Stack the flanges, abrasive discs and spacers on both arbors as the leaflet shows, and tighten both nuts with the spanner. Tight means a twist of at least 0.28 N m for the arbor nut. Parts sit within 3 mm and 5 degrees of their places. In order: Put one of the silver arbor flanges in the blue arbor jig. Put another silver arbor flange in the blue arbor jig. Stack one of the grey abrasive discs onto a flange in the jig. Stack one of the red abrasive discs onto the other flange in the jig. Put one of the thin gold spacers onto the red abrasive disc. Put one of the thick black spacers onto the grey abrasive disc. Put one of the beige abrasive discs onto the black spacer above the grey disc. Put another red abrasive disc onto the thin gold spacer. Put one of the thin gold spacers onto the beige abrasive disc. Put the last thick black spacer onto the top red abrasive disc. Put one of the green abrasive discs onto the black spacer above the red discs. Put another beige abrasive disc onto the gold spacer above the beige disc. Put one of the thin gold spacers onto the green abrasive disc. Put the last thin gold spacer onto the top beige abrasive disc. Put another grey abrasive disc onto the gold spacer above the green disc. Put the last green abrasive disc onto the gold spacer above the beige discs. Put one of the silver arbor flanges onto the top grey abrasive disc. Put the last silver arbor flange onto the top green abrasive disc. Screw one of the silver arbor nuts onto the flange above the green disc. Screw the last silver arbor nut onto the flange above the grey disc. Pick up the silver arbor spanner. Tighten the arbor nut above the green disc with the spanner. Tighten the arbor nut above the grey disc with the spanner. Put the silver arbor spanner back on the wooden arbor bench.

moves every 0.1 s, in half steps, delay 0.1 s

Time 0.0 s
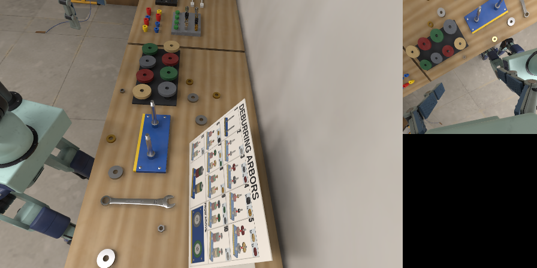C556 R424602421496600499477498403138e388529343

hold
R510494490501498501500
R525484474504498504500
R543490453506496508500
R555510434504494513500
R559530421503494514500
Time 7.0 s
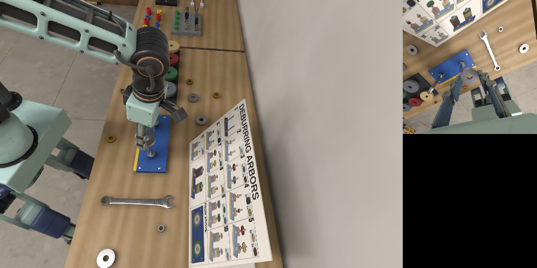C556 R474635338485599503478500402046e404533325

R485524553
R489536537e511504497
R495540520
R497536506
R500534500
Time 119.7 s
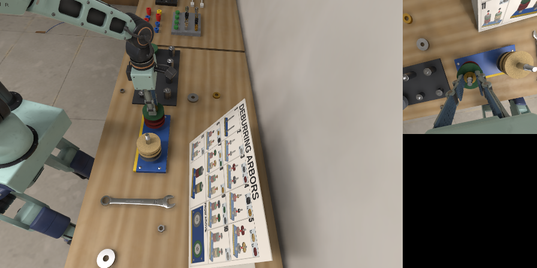C556 R471656382505600500504500400033e416538330

R500500500500500500500
hold
hold
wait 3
R500470500
R500438500
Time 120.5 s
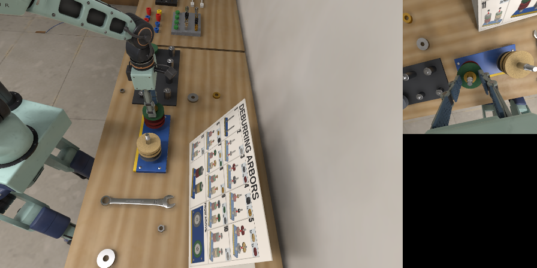C556 R471655382505600500504500400050e414537330

R503416503500498497500
R514412511500496497500
R542444535500494497500
R572484558499496496500
R586512569500496497500
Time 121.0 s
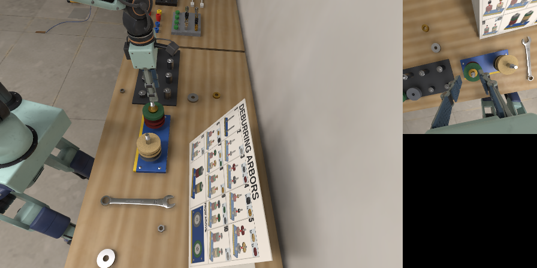C556 R477637387508600501507500400050e414537332

R585520571501496496500
R583526569501496493500e588558535
R583530569501496493508
R582536568501496493500
R580538566501496493500
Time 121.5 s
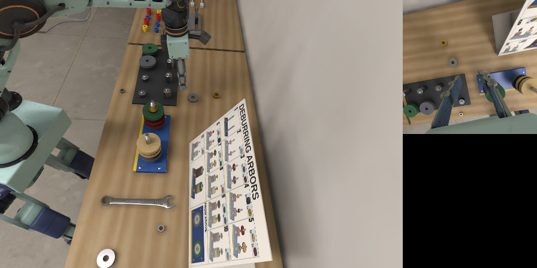C556 R501643405511599501511500401056e438553343

R579544565501496493500
R579550562501496493500
R576556562501496493500
R572562561503496491500
R565574554503496491500
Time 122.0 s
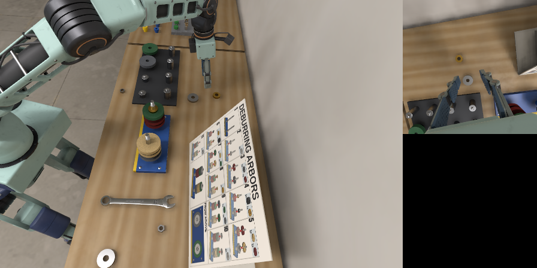C556 R522655422515599502514500401058e451576361

R555582544501496493500
R537578530501496493500
R522566518501496493500
R510538507
hold
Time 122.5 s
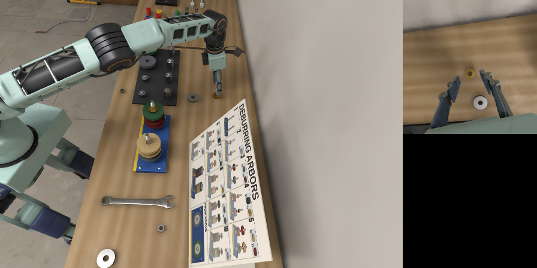C556 R532674431519598503517500402058e455593370

hold
hold
hold
R501520499
R501538499
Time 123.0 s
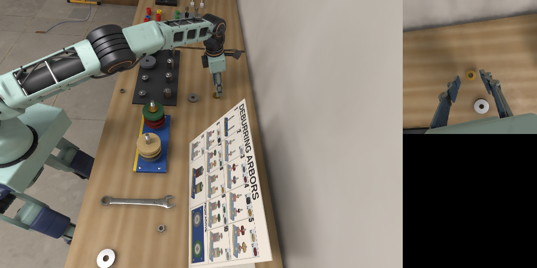C556 R532675431520598504517500402058e455593370

R501544499
R501534501e507522498
R500518500
hold
R500500500500500500490
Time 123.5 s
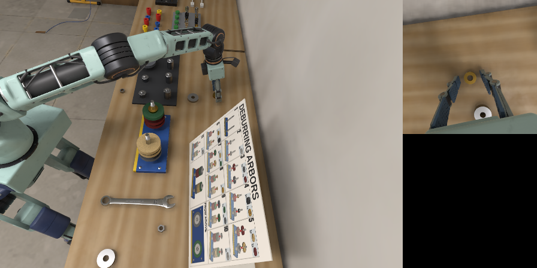C556 R533684431520598503518500402058e456597369

R500500500500500500464
R500500500
hold
hold
hold
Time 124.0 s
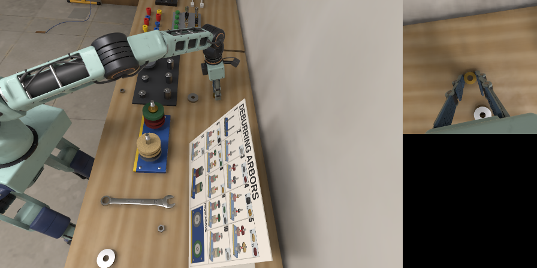C556 R533684431520598503518500402033e456597369

hold
hold
hold
hold
R499472499500498500500
R494442494500494500500
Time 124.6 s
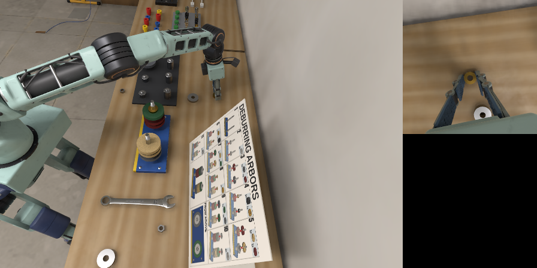C556 R533683430519598503518500402032e456595369

R485422478500482500500
R474422461500472500500
R462426447500466503500
R454436439500464503500
R451444430500464503500e480428406
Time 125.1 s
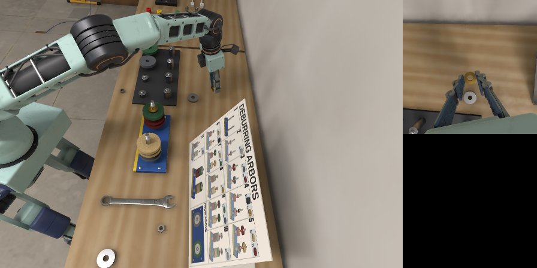C556 R526664421519598508539500408032e452573352

R448450427500464503500e476438407
R448458427500464503500e469446414
R446462426499464501500e463450417
R445464422499464501500
R445466422500464503500
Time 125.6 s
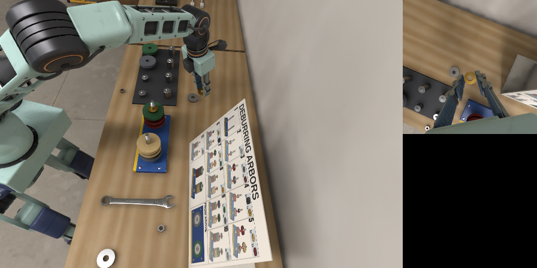C556 R510650399516598514570499429032e441557328

R445470422499464504500
R445472422497464503500
R445474422499464501500e451478424
R443474420500464503500
R445476419500462503500
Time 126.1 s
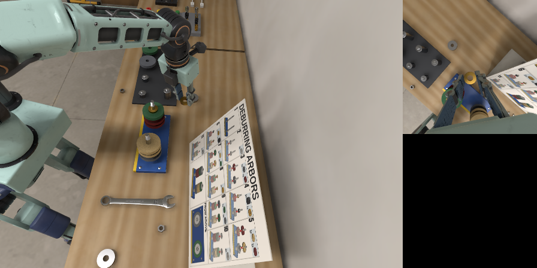C556 R495644380510598517588499453032e426549307

R443478420500462503500
R442480419500464503500
R443480420500466503500e442504433
R454484433499472501500e452510443
R465488447499478501500
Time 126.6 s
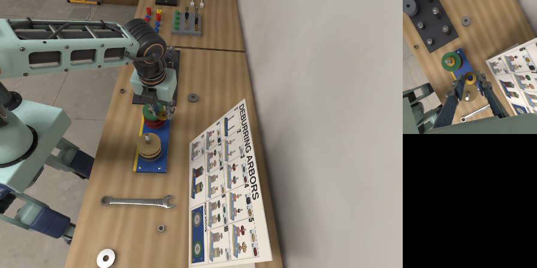C556 R480638359504598520599499484032e409548290

R480494472
R494498492
hold
hold
hold
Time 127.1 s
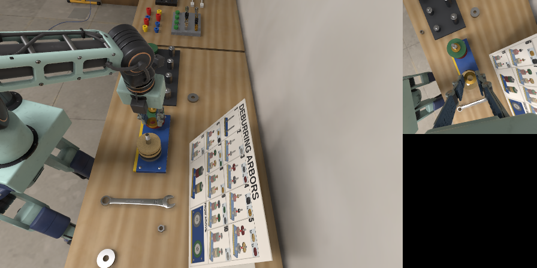C556 R476637354502598519600500491032e407548288

hold
hold
R490502485
R481506471
R478514468
R485524478
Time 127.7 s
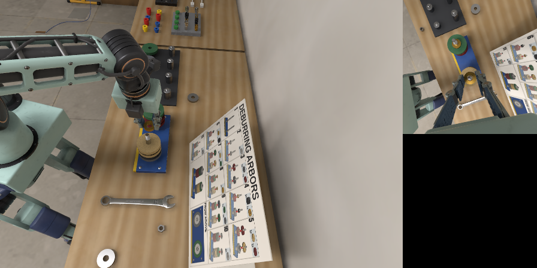C556 R473639349502598520600500491032e403548285

R494532489
R499536496
R500534500
R500536500
R500540500
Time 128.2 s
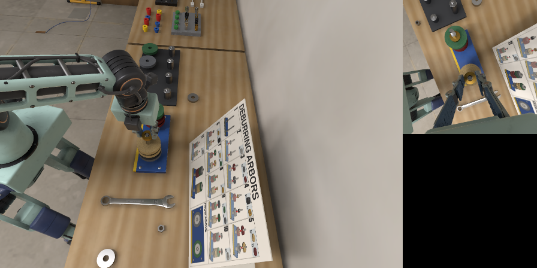C556 R472648347502598519600500491032e405550284

R500540500
R500532497
R500520497
hold
R500502497
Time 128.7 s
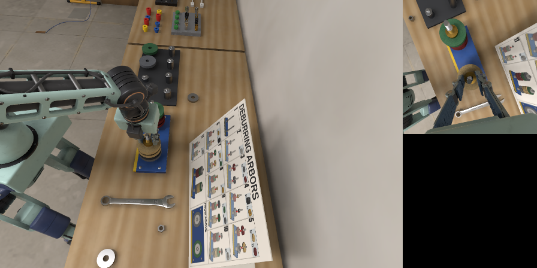C556 R472655348502598520600500491032e407552283

hold
hold
R500500497500498500517
hold
R501500499500500500500
hold
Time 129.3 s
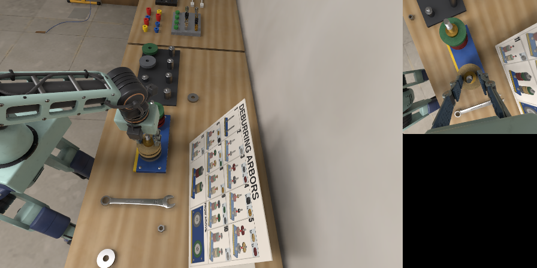C556 R472655347502598520600500492049e407552283

hold
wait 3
R499474507
R497448517500502500500
R491444547497504500500e495476528
R486456578496504501500
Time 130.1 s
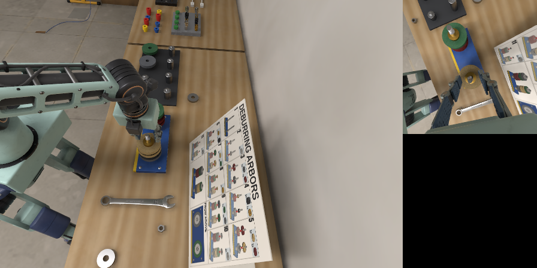C556 R472648350502598519600500490049e406549286

R483470598496504501500
R482480602496506501500
R482486602496506501500
R482490602497506500500
R482496602497506500500
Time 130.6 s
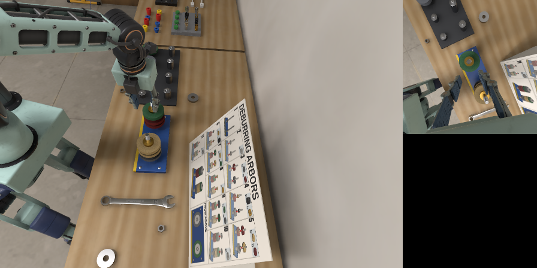C556 R467642377502599514599500485049e413541306

R481498604497506500500
R482500602497506500500e539504569
R481504601497506500540
R482508602499506501540
R481508604497504500540
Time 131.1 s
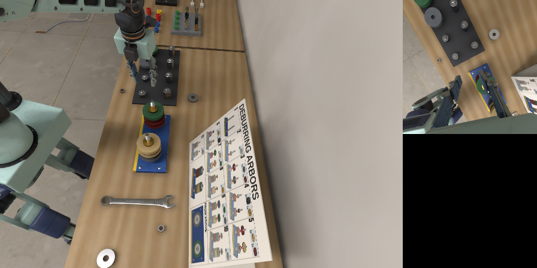C556 R462642405502599510598500479051e424543327

R481510601497504500540
R479514602497506500533
R482518602497506500500e537536583
R481520601497506500500
R483526598497506500500
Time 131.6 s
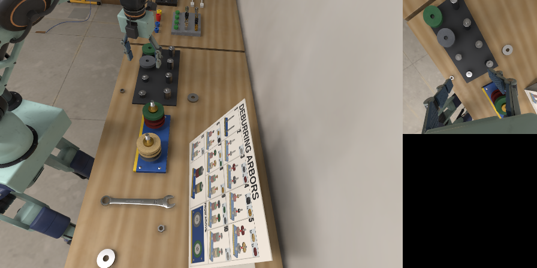C556 R458645433501600506597500474100e434551350

R482528599497506500500
R482536596497506500500
R483542592497506500500
R485554585499506501500
R487564574500504500500e504566573
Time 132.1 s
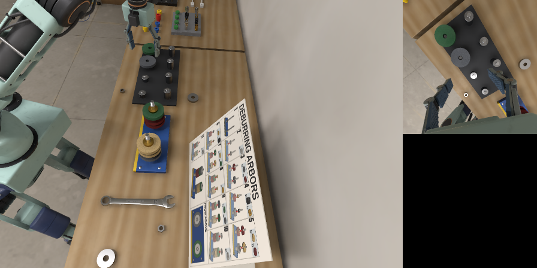C556 R453655459500600501595500468100e437567377

R492564548499504499500
R496556527
R499532510
R501510501
hold
